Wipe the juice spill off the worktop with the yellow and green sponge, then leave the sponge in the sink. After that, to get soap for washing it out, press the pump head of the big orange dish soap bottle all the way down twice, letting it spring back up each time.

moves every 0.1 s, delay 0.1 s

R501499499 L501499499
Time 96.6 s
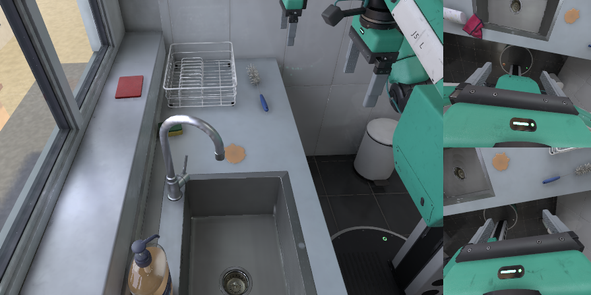C544 R548618497500600500498500600110e629586537 L565594388500600500497500600110e594582311

R503506502500500502500
R506516506500501505500
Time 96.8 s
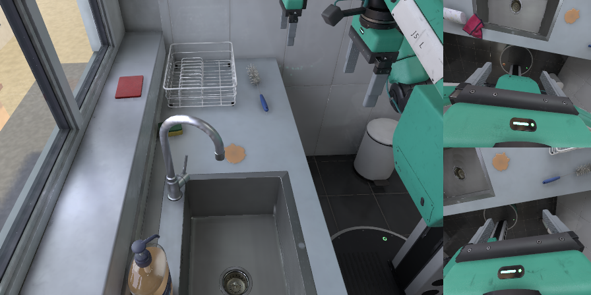C544 R548619497499600500498500600110e630587538 L565594388500600500497500600110e594582311

R510528512500501508500 L502500499
R512538516500501511500
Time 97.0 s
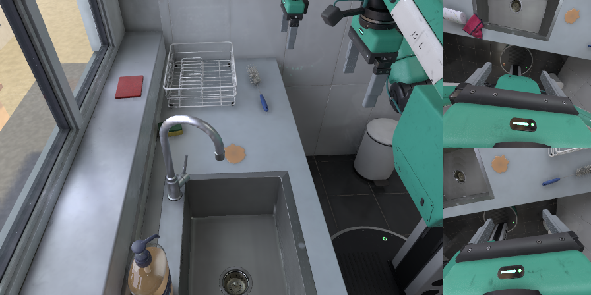C544 R550625500494600500498500600110e634591543 L565594388500600500497500600110e594582311

R512544519499502512500
R512546519499502512500
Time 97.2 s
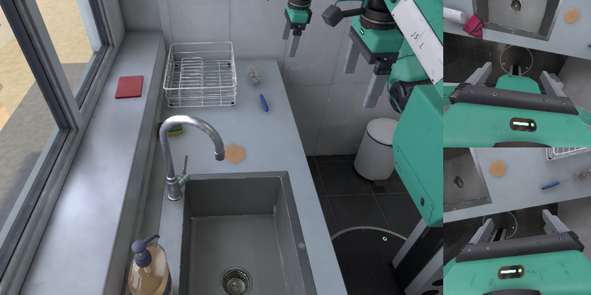C544 R553637505482598500500500600110e639600551 L565594388500600500497500600110e594582311

R511547519500501512500 L501499499
R511547519500501513497
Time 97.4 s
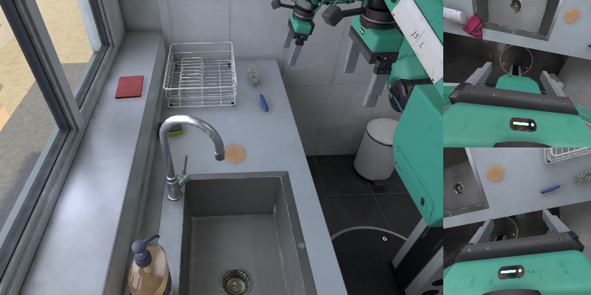C544 R555648509473596500501500600110e644613559 L565594389500600500497500600110e594582311

R508541516500501512500
R504534512500501510500
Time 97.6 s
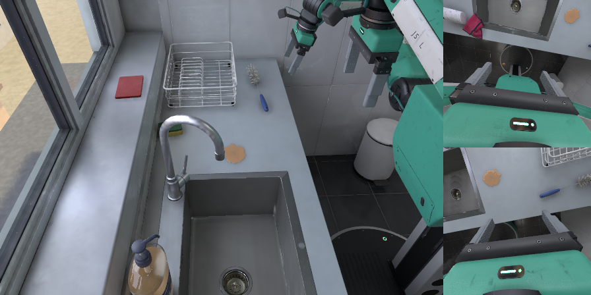C544 R557655512466594500501500600107e646631565 L565594389500600500497500600110e594582311

R501529510500501509500
R498529509500501510500
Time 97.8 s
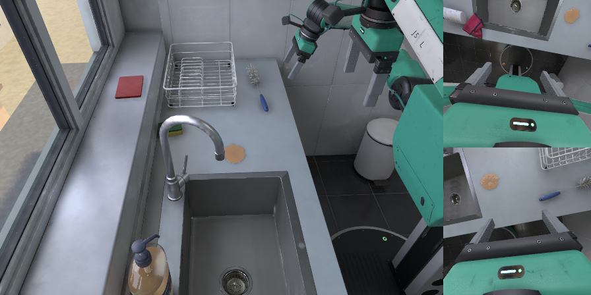C544 R557661514460592500502501600107e645648568 L565594388500600500497500600110e594582311

R493534510500502513500e486602493
R487539512500502514503e497592484
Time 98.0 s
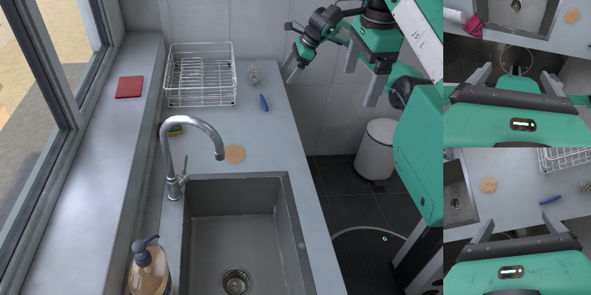C544 R554671517449586500503502600108e640671567 L564594389500600500497500600110e594582311

R480540512500502511500
R470537509500501508495
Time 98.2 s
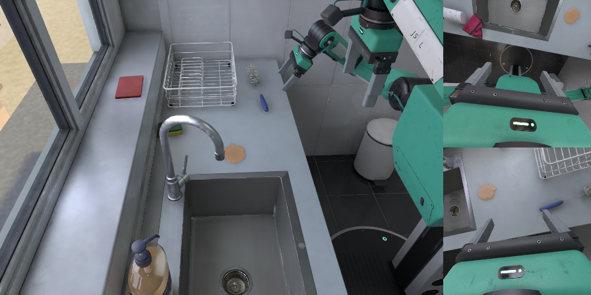C544 R549679520443582501504502600110e641687563 L565594389500600500498500600110e594582311

R461533505501500505500
R456527502501499504500e491492502
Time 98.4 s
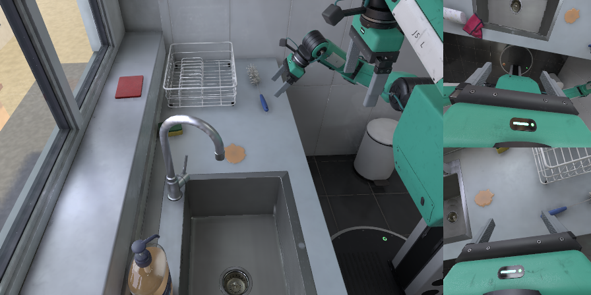C544 R540686521440580501504502600105e642690562 L565594388500600500498500600110e594582311

R453520498501499503500e480486502
R451515496501499503500e468494496
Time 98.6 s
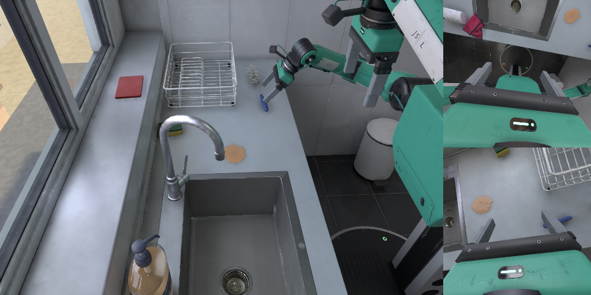C544 R530690520439579501503501600105e638687562 L565594389500600500498500600110e594582311

R449510495501499503500e459509488
R449508493500499503503e454521480
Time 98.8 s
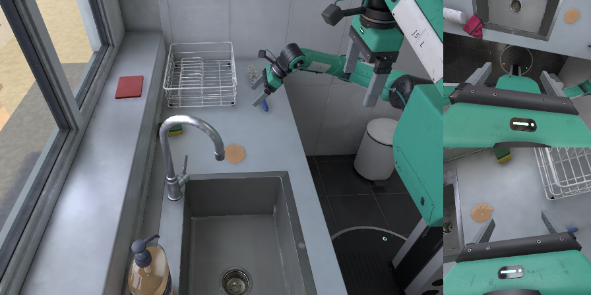C544 R521693520438578501502501600105e629689560 L565594388500600500497500600110e594582311

R449506493500499502500e454522476
R450506494500499502496e457519475
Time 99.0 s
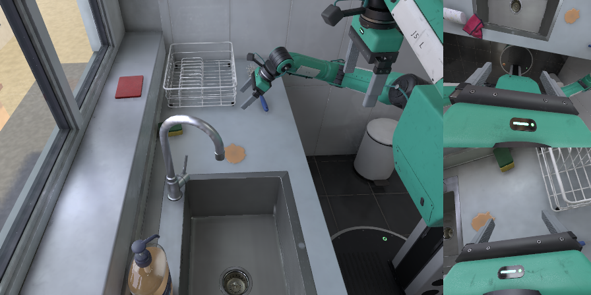C544 R507695518437577500501501600108e619694555 L565594389500600500498500600110e594582311

R450507493500499503500e459515474
R448508493501499503500e460512472
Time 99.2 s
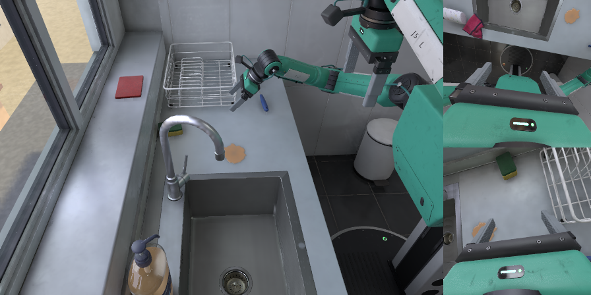C544 R496697516435576499500501600102e610697550 L565594388500600500497500600110e594582311

R447508492501499502500e460508471
R448508492500499502500e462501474
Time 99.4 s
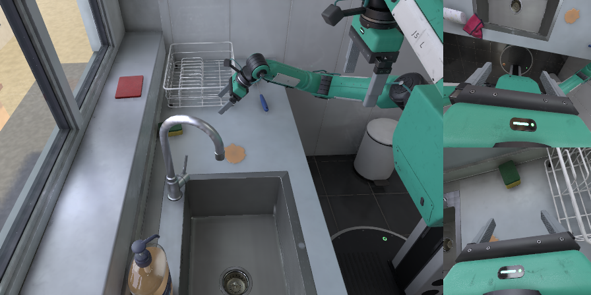C544 R485699515434575499499501600102e601699544 L565594388500600500497500600110e594582311

R448509492500500502500e465492478
R448509494501500503500e467485481
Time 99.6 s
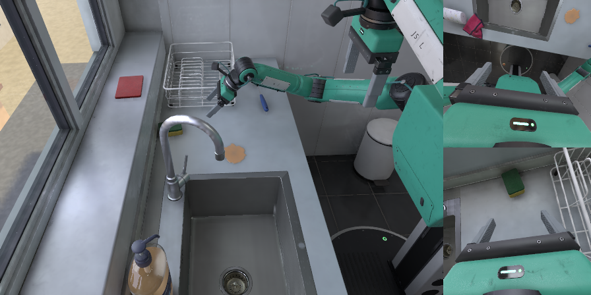C544 R473701513433575499499500600102e594697539 L565594388500600500497500600110e594582311

R450512495501499503503e470482483
R454516497500499503500e472487480
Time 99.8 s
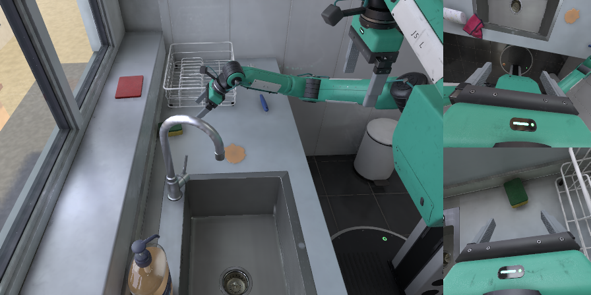C544 R462704512432573499498500600105e587694536 L565594388500600500497500600110e594582311

R464516500500500502495e479491482
R476516500e485492488
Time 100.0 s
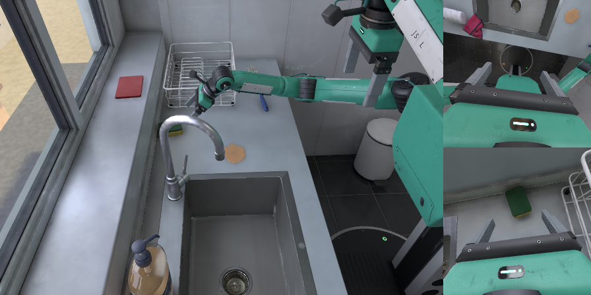C544 R455708511431573498497500600100e582692532 L565594388500600500498500600110e594581311

R488510502500500501500e493495495
hold
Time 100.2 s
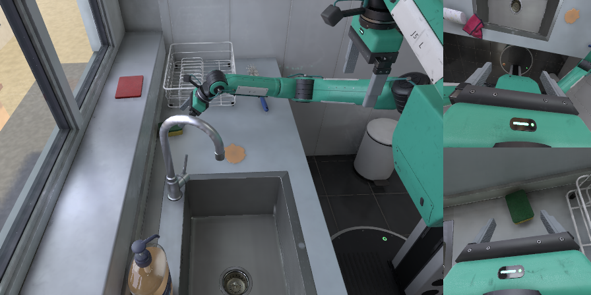C544 R453710511431572498497500600100e580691531 L565594388500600500497500600110e594582311

hold
hold
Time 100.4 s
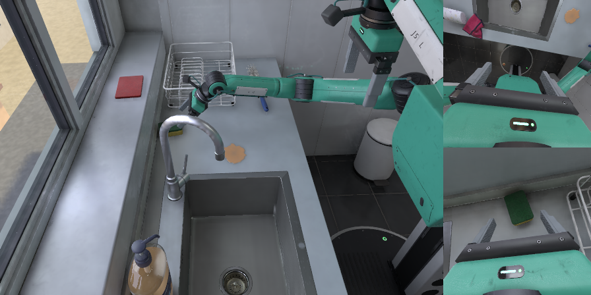C544 R453710512431572498497500600100e580690531 L565594389500600500497500600110e594582311

hold
hold
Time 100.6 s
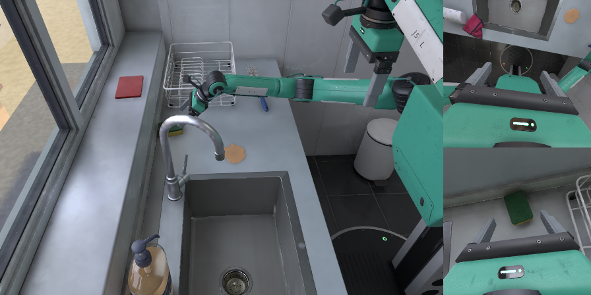C544 R453710512431572498497500600100e580690531 L565594388500600500498500600110e594582311

hold
hold
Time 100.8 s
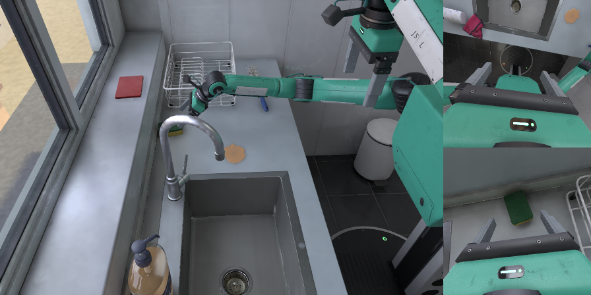C544 R453710512431572498497500600100e580690531 L565594388500600500497500600110e594582311

R502497499
hold
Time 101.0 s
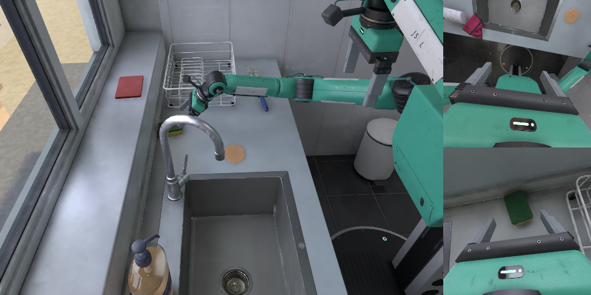C544 R453710512431572498497500600100e581690531 L565594388500600500497500600110e594582311

hold
R501498500
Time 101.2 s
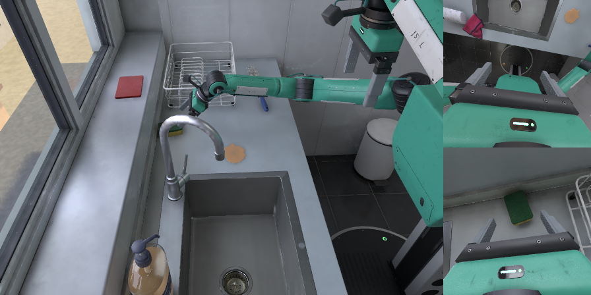C544 R453709512431572498497500600100e581690531 L565594388500600500497500600110e594582311

hold
R500499499500500500497
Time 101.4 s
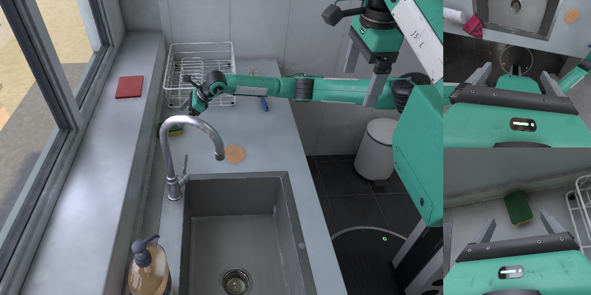C544 R453709512431572498497500600100e581690531 L565594388500600500497500600110e594582311

R495504499500500500507
R489511499500501501504
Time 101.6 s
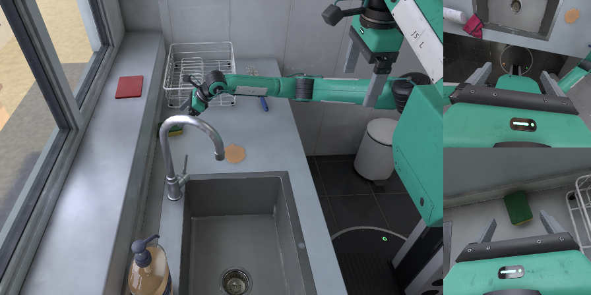C544 R452711512431572498497500600097e580690530 L565594388500600500497500600110e594582311

R484518499
R482521499
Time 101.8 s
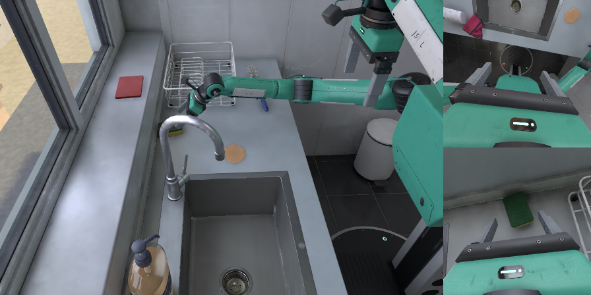C544 R448716512431572499498500600092e578691527 L565594388500600500497500600110e594582311

R483518499
R487515498500500500496e488493487
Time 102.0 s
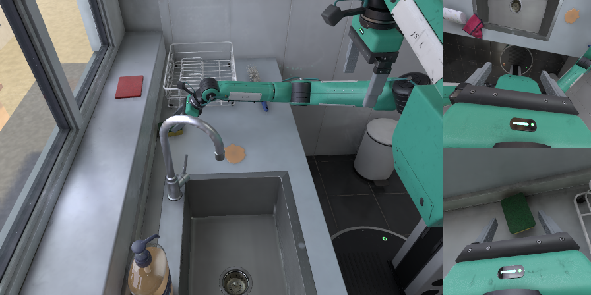C544 R445719512431572499498500600092e575691524 L565594388500600500497500600110e594582311

R489512498e489491489
R490509500e490494488
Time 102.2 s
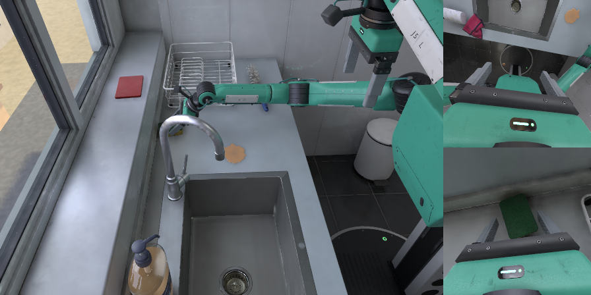C544 R441722512431572498498500600088e573689522 L565594388500600500497500600110e594581311

R494506499
hold
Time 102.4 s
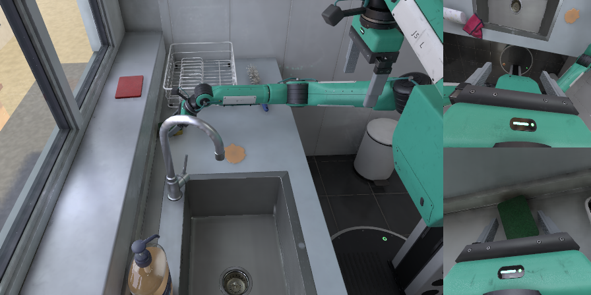C544 R440724512431572498498500600088e571689520 L565594388500600500497500600110e594582311

hold
R502498500501500500460
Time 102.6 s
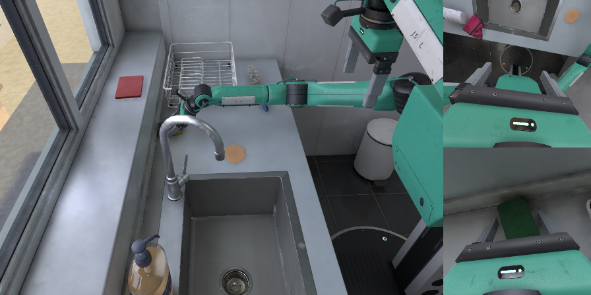C544 R440724512431572498498500600088e571689520 L565594388500600500497500600110e594582311

R502499500501500500460
R501499499500500500463
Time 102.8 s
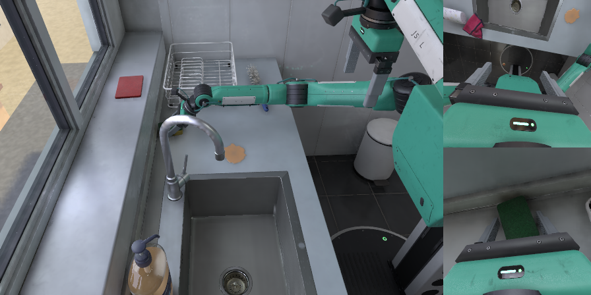C544 R440724512431572499498500600051e571689520 L565594388500600500497500600110e594582311

hold
hold
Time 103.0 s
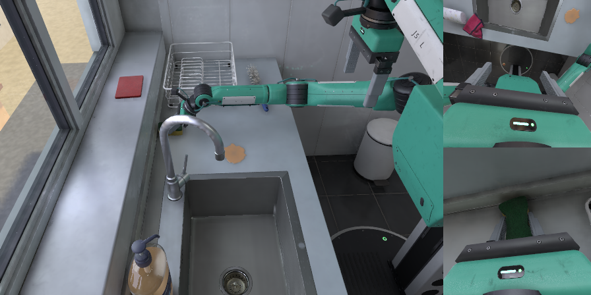C544 R440723512431572499498500600046e571689520 L565594388500600500497500600110e594582311

hold
hold
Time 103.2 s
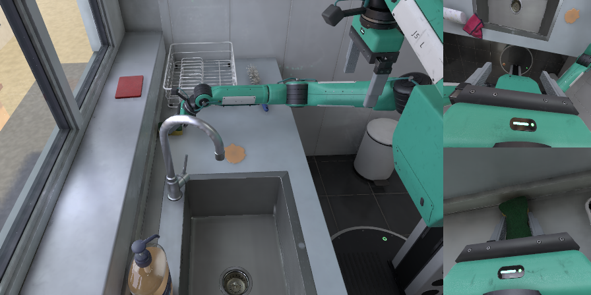C544 R440723512431572499498500600046e571689520 L565594388500600500497500600110e594582311

hold
R505489498
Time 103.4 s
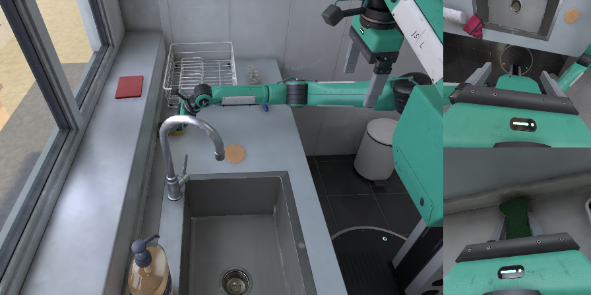C544 R440723512431572499498500600046e571689520 L565594388500600500497500600110e594582311

R512479496
R527480491500497500500
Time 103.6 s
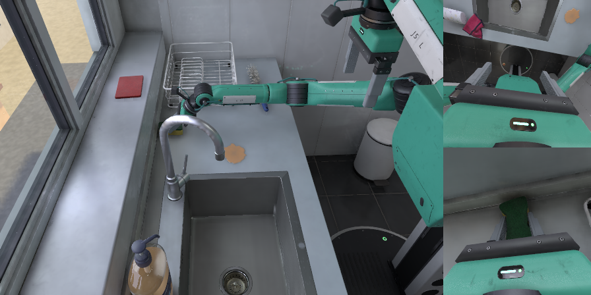C544 R442719512431572499498500600046e573688523 L564594388500600500497500600110e594582311

R542490486500494500500
R551496484500492500500
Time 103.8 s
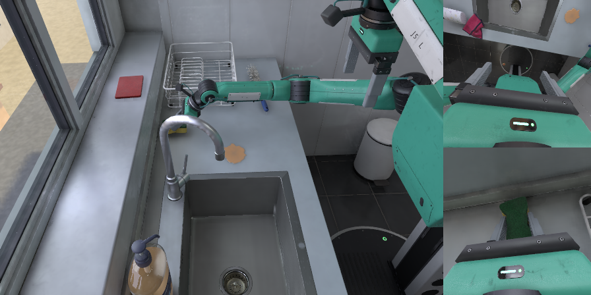C544 R450717509431572496494500600046e579689530 L565594388500600500497500600110e594582311

R553499482500492500500
R552501481500492500500
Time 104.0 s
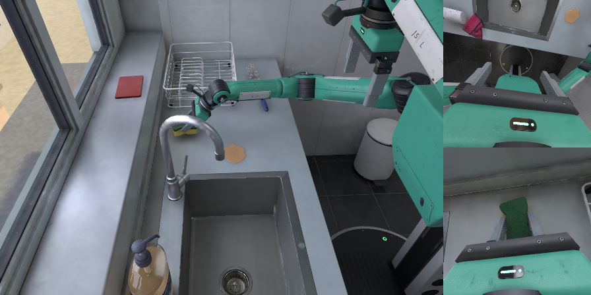C544 R461717505431572492488499599046e587691538 L565594389500600500497500600110e594582311

R551501481500492500500
R552501481499492500500
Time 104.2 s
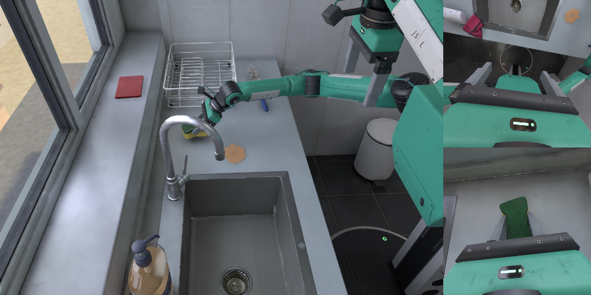C544 R472718501431572489483499599046e595691544 L565594388500600500497500600110e594582311

R553502481499492499500
R553502481500492499500
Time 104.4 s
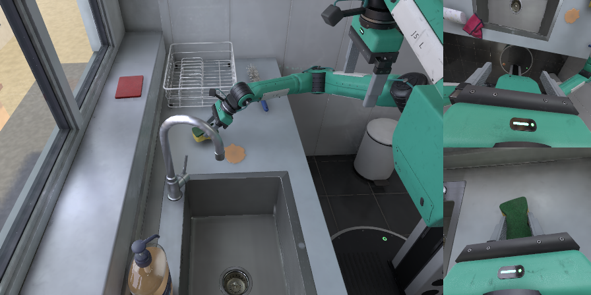C544 R486718496432572484476500597046e602690549 L565594389500600500497500600110e594582311

R551501482500493500500
R542501485499494500500
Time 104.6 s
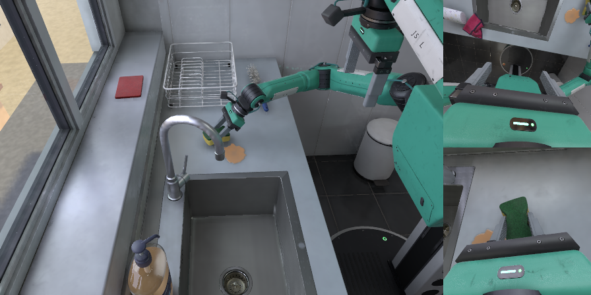C544 R496719492433572481472499596046e609688553 L565594389500600500498500600110e594582311

R531501488499495500500
R516500493
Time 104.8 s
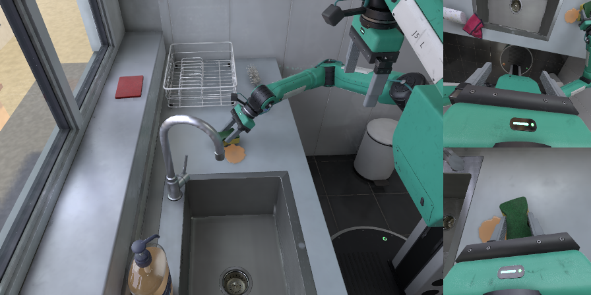C544 R500719490433571479469500595046e613687556 L565594388500600500497500600110e594582311

R505499497
R501498498
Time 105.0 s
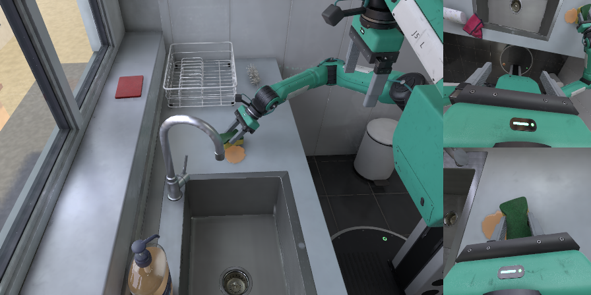C544 R502719490434571478469500595046e614686556 L565594388500600500497500600110e594582311

hold
hold
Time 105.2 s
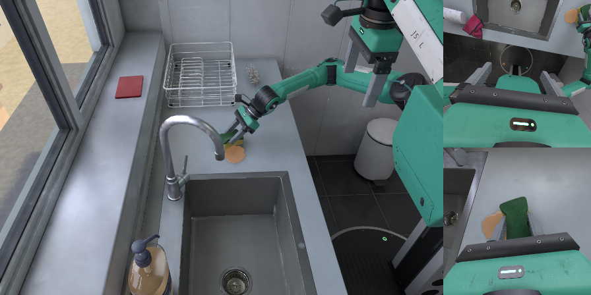C544 R502719490434572478469500595046e613686556 L565594388500600500497500600110e594582311

hold
hold
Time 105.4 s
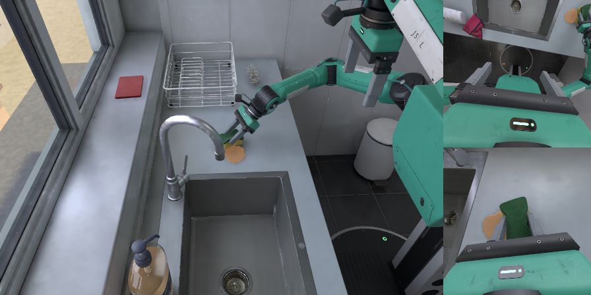C544 R502719490434572478469500595046e613686556 L565594388500600500498500600110e594582311

hold
hold
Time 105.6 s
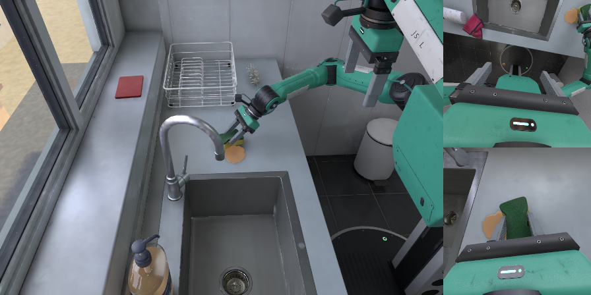C544 R502719490434572478469500595046e613686556 L565594388500600500498500600110e594582311

R505508496501500500500
R510516492
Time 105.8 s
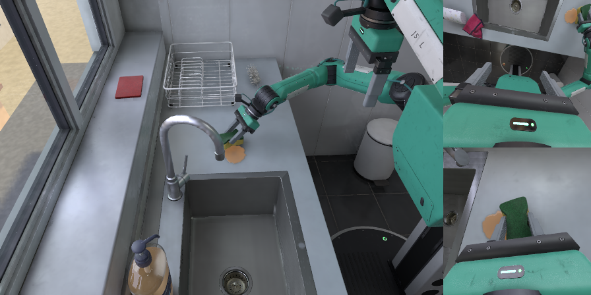C544 R503722489434572478469500595046e614687556 L565594388500600500497500600110e594582311

R516515485
R519509480
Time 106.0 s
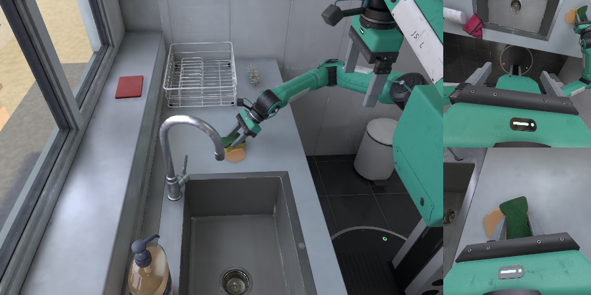C544 R506724486433571479469499595046e615688556 L565594389500600500497500600110e594582311

R519506473
R517505469e492517489
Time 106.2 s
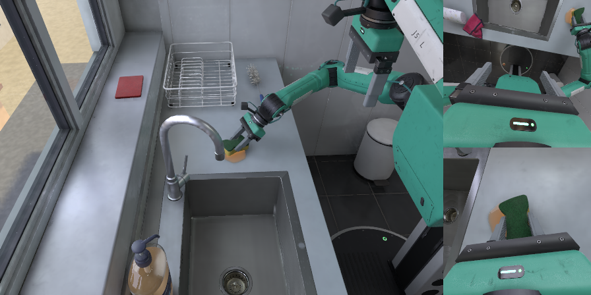C544 R509724480433571479469499595046e614690555 L565594389500600500497500600110e594582311

R511503466
R503502466
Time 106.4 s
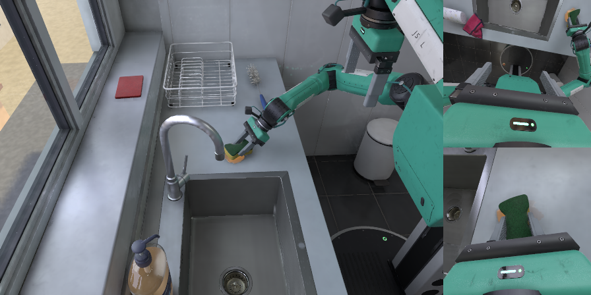C544 R511725473433571479469499595046e612693553 L565594388500600500497500600110e594582311

R492502473
R482502484
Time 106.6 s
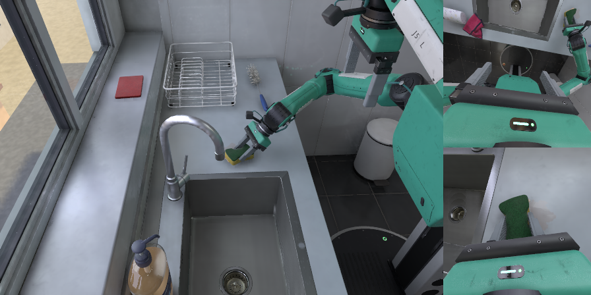C544 R508725469433571479469499595046e608697549 L565594388500600500497500600110e594582311

R478502501
R479502517
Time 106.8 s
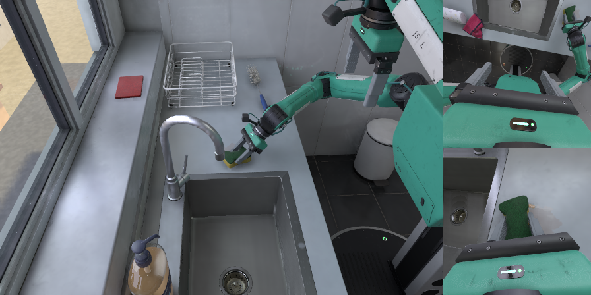C544 R505725469434572479469499595046e605697547 L565594388500600500497500600110e594582311

R483502529
R488502534
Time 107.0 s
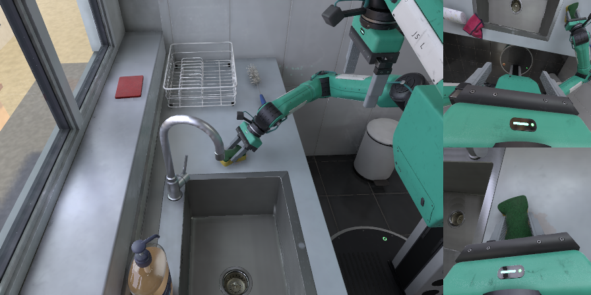C544 R501725474434572478468500595046e606695549 L565594388500600500497500600110e594582311

R495502535
R502502533
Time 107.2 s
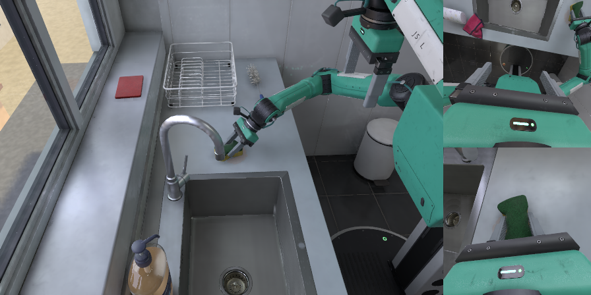C544 R500725483434571478468500595046e609693551 L565594388500600500497500600110e594582311

R514502521
R523501505
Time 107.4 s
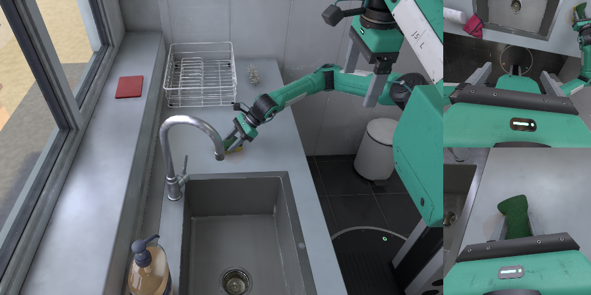C544 R502725486433571478468500595046e613690554 L565594388500600500497500600110e594582311

R524499488
R520497474500499499500
